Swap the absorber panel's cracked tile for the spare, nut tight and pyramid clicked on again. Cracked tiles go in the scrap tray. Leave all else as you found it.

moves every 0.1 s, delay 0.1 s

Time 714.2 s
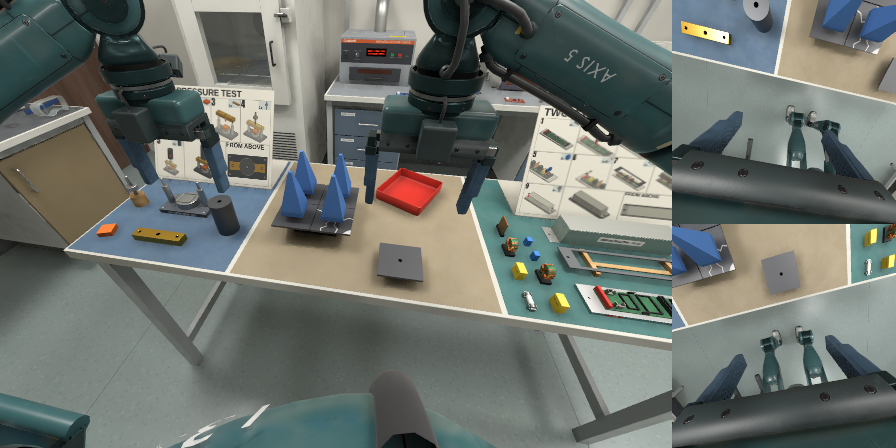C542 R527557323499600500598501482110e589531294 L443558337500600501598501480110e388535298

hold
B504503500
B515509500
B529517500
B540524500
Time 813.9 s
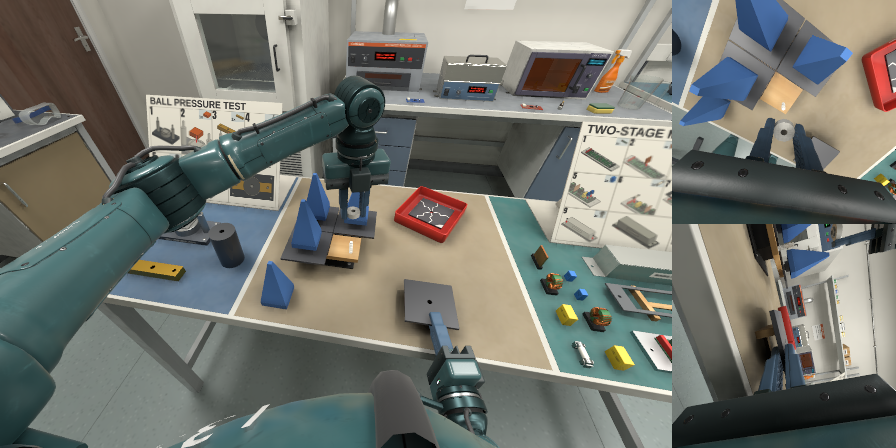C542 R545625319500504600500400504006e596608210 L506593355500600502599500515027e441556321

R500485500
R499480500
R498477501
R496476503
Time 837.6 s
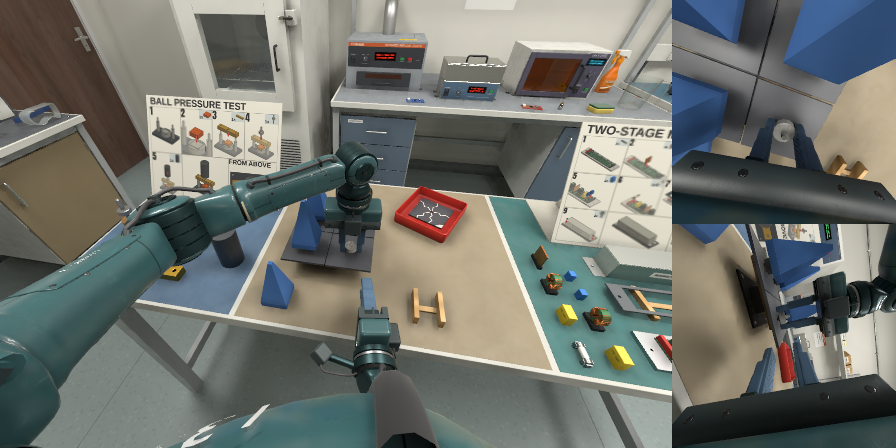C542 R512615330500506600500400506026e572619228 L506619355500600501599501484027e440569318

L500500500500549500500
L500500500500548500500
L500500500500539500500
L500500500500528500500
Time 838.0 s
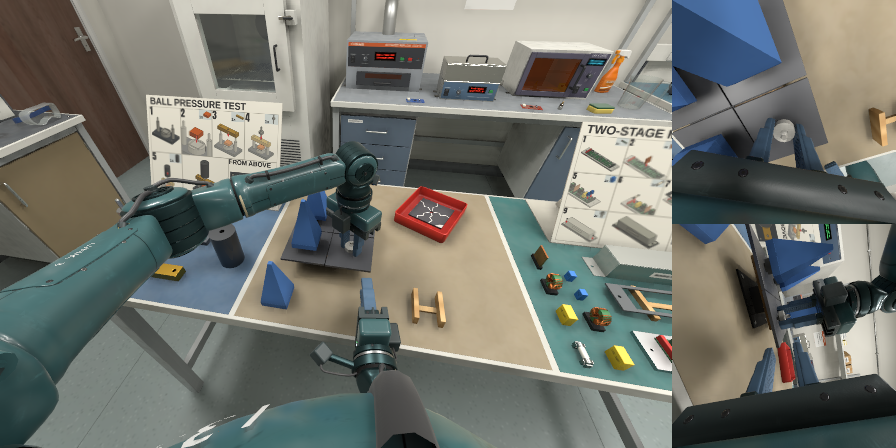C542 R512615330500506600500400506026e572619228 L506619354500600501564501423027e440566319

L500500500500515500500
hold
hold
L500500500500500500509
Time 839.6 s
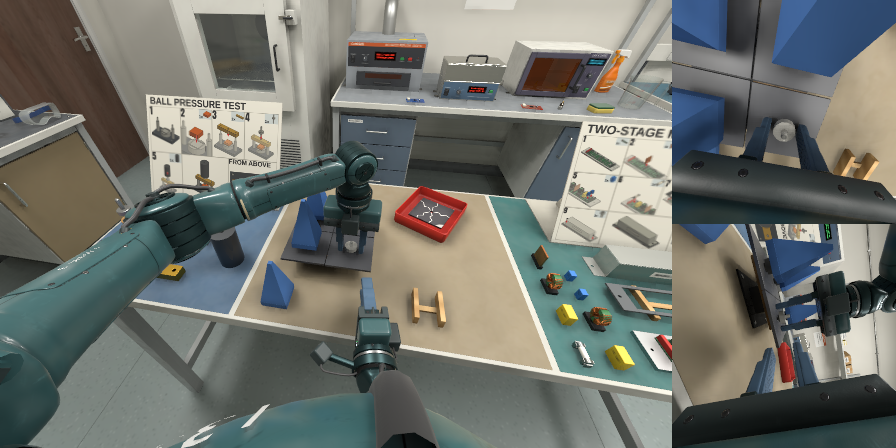C542 R513610331500506600500400506026e574615229 L508614356499600501599501489036e442563320

L500500500500451500500
L500500500500451500500
L501501500500451500500
L501500501500451500500
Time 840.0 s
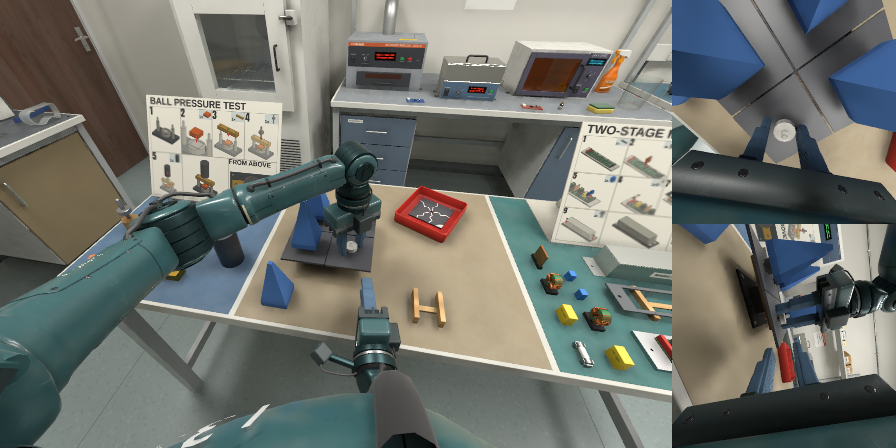C542 R513610331500506600500400506026e574615230 L508614356499600500580501560036e443566319

L500500500500451500500e502505498
L499500500500452500500
L499500500500461500500
L500500500500472500500
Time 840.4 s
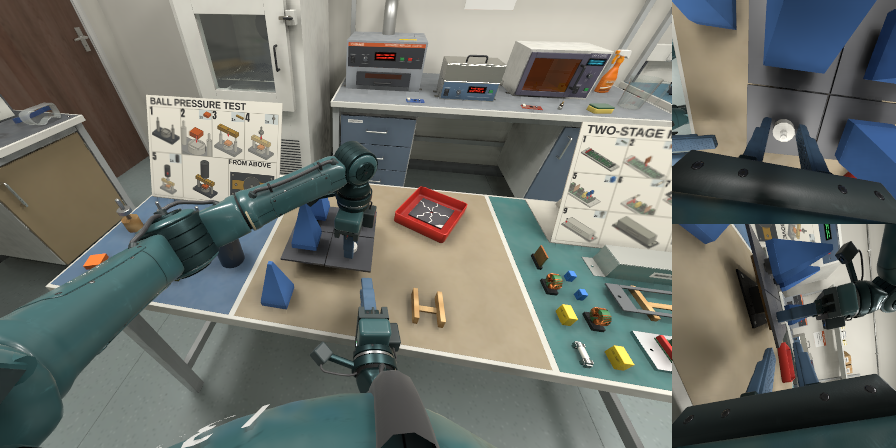C542 R512615330500506600500400506026e572619228 L506619354500600499521501598036e442574317

L500500500500485501500
hold
hold
L500500500500501500497
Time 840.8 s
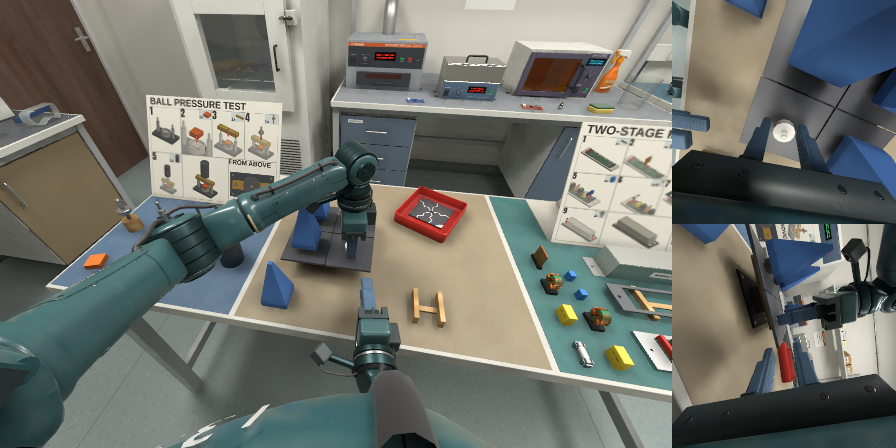C542 R512615330500506600500400506026e572620228 L506619354499600499502501600036e443575316

hold
L500500500500500500497
L500500500500500500497
L500500500500500500497
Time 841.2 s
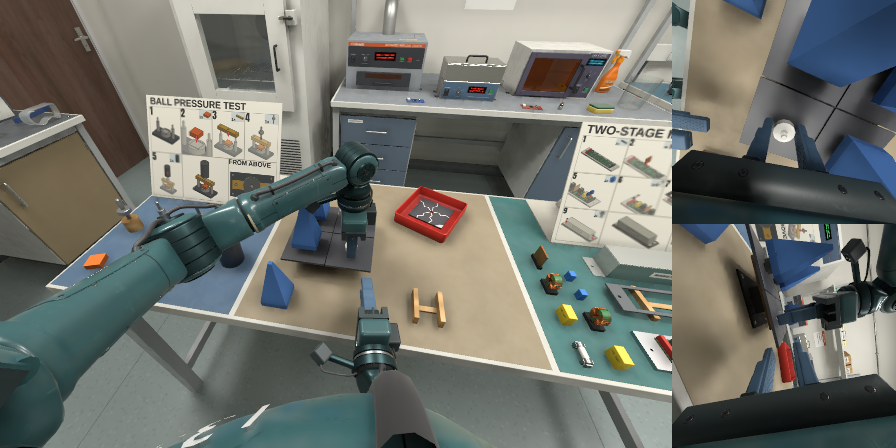C542 R512615330500506600500400506026e572620228 L506619354499600499502501600030e443575316

L500500500500500500497
L500500500500500500497
L500500500500500500497
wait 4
L500500500500510500500
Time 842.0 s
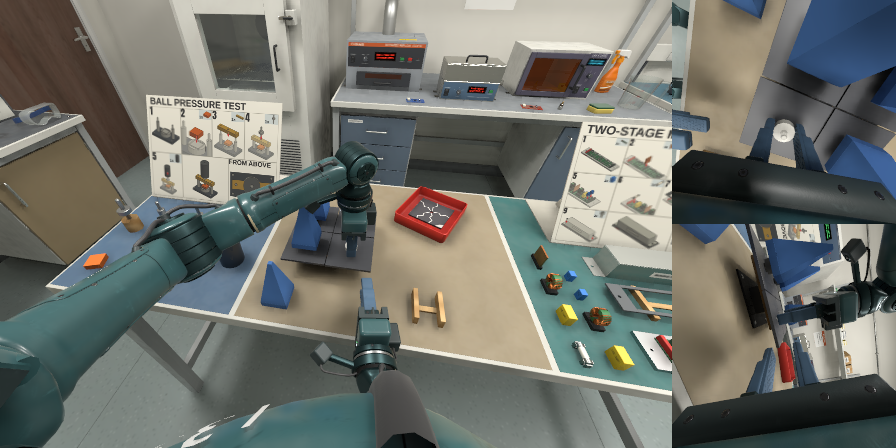C542 R512615330500506600500400506026e572620228 L506619354499600499502501600027e443575316

L500500500500522500500
L500500500500535500500
L500500500500545499500e495491504
L500500500500548499500
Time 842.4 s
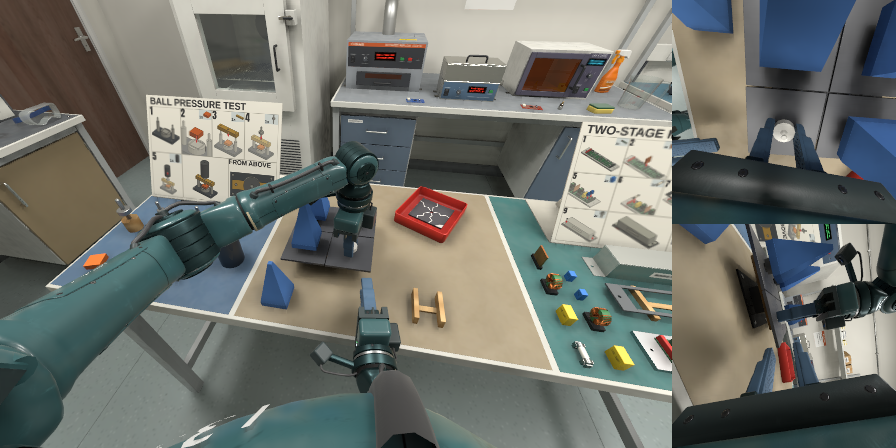C542 R512615330500506600500400506026e572620228 L506619354499600500541501591027e442574316

L500500500500549500500
L500500500500549500500
L500500500500549500500
L500500500500550500500
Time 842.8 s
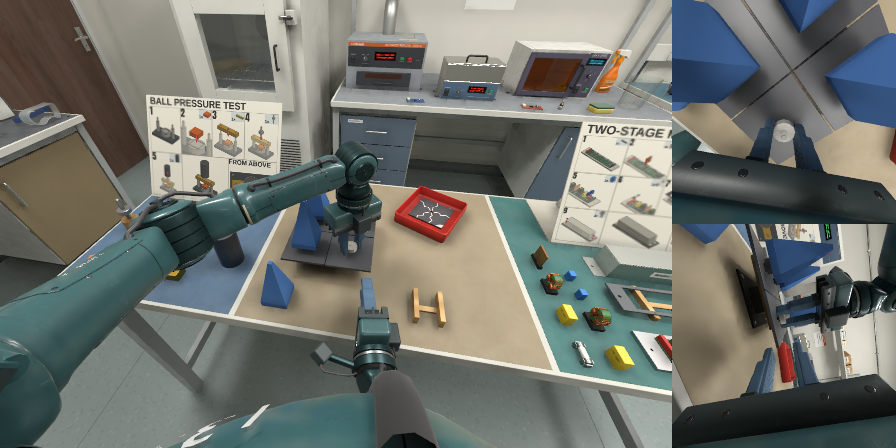C542 R513610331500506600500400506026e574615229 L508614356499600500592501539027e443566319

L500500500500549500500e498491503
L500499500500549500500
L500499500500549500500
L500499500500549500500
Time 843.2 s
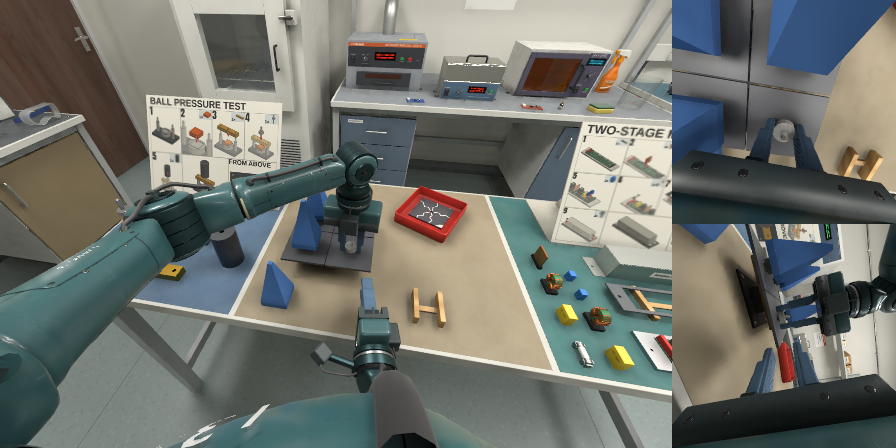C542 R512615330500506600500400506026e572620228 L506619355500600501594501466027e440567319

L500499500500548500500
L500499500500539500500
L500499500500528500500
L500499500500515500500
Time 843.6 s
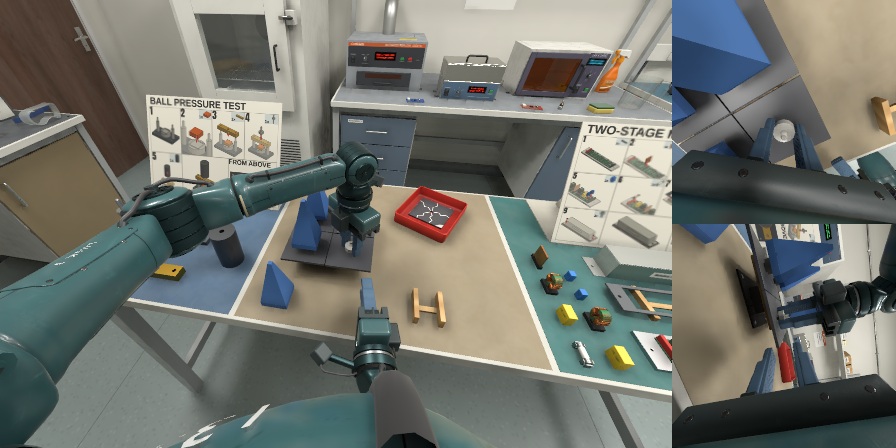C542 R512615329500506600500400506026e572619228 L506619355500600501555501417027e440566319

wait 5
L500498500
hold
hold
L500498500500500500509
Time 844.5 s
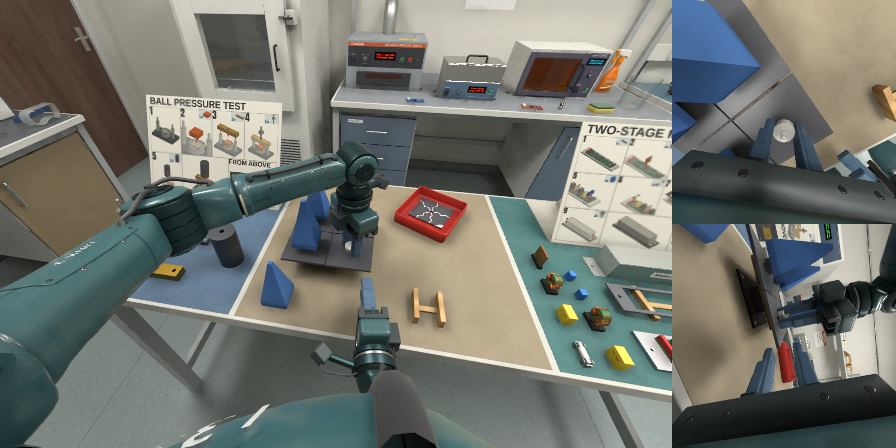C542 R512615329500506600500400506026e572620228 L506619354500600501548501412027e440565319

hold
hold
hold
L500501500500494500500e499497501
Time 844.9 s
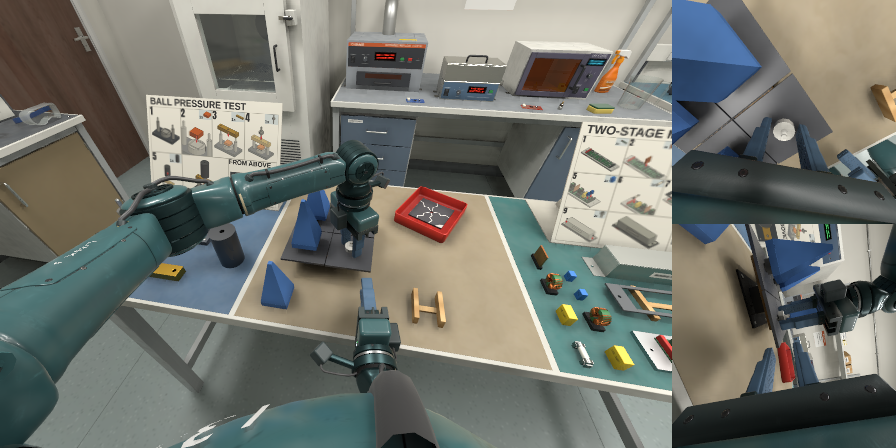C542 R512615330500506600500400506026e572620228 L507618355500600501548501412036e440565319

L500501499500485500500
L499500500500472500500
L499500500500460500500
L500500500500453500500
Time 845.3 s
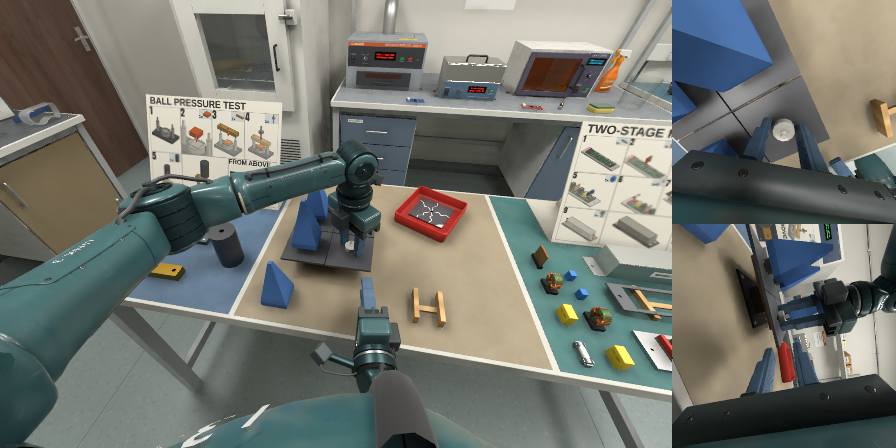C542 R513610331500506600500400506026e574615229 L508613356500600501567501426036e441560321

L501500500500452500500
L500500499500451500500e501504499
L500500500500451500500
L500500500500451500500
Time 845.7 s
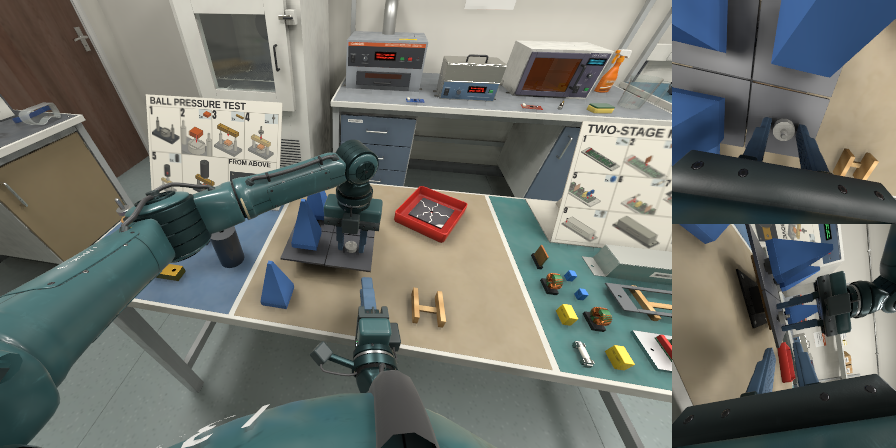C542 R513610331500506600500400506026e574615230 L508613356499600501599501490036e442563320

L500501500500451500500
L500500500500451500500
L500500500500450500500e502505498
L500500500500451500500
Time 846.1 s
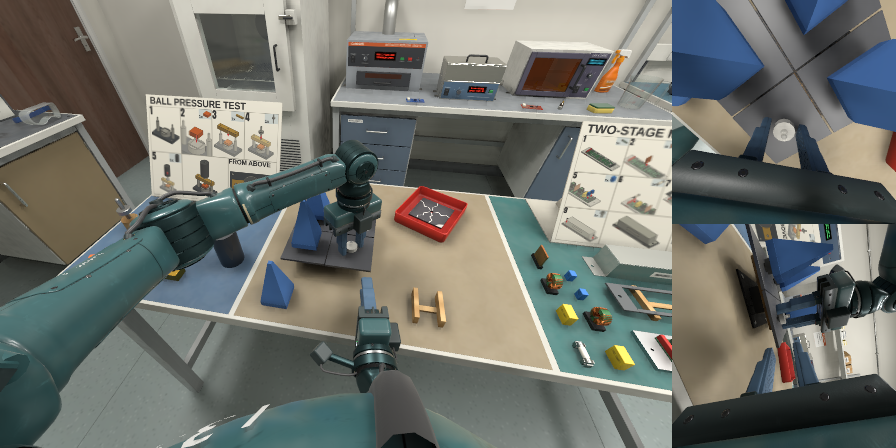C542 R513610331500506600500400506026e574615230 L508613356499600500580501560036e443566319

L500500500500451500500
L500501500500456500500
L500500500501467500500
L500500500500479500500
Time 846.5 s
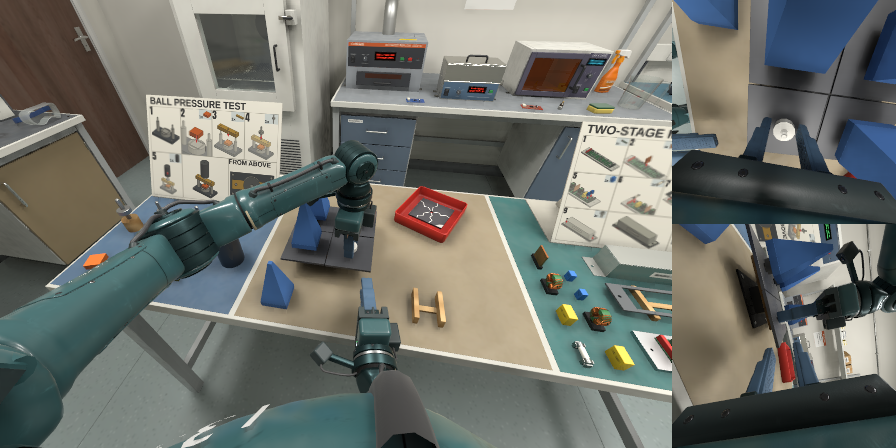C542 R513610331500506600500400506026e574615229 L507614356499600499521501598036e444569318

L500500500500491500500
hold
hold
L500500500500500500497
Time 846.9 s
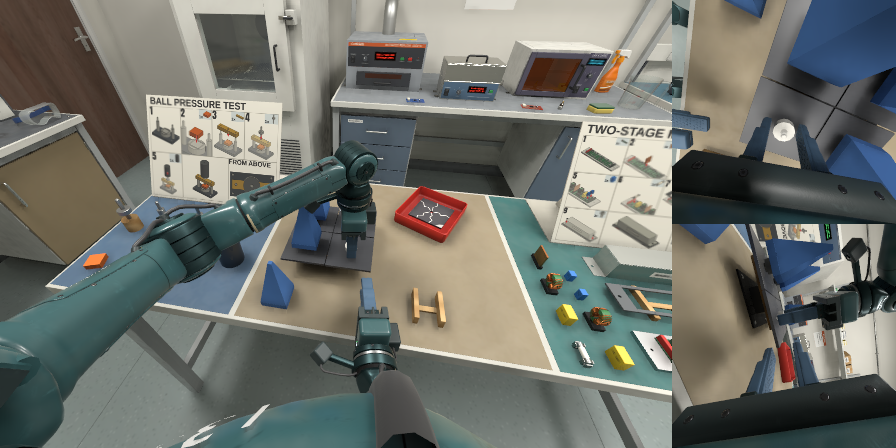C542 R513610331500506600500400506026e574615229 L507614355499600499502501600036e444570317

hold
L500500500500500500497
hold
L500500500500500500497
